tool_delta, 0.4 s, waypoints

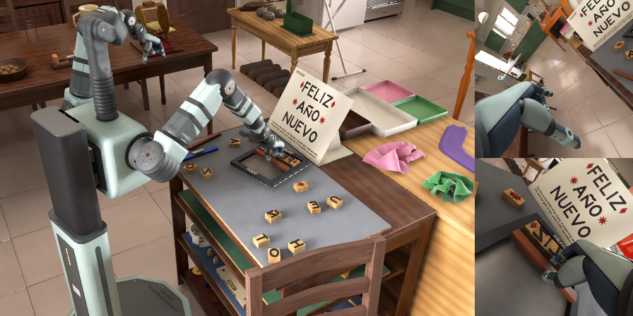R 135 1064 1596, -3 100 5, 70 -2 71, 4, tips 14 26 104, 14 49 106, 6 37 53, -8 36 47. L -321 776 1865, 0 100 0, -70 0 -71, 60, tips 13 11 103, 13 -88 104, 5 -37 62, -8 -34 55. Base. Camera 1108, 0 55 83, 100 0 0

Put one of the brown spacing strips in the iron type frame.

R497499510500494500496t501510497i502489496m500500500r500499501 L500500500500500500501t500500500i500499500m500500500r500500500 B500500500
